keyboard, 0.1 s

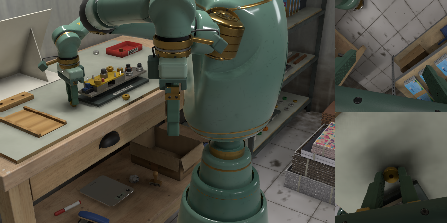R -326 603 1351, 0 100 0, -56 0 83, 24. L 7 362 740, 0 100 0, -1 0 -100, 110. Base. Camera 638, 0 43 90, 100 1 0

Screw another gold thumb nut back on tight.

R> d1 r15 q4 x10
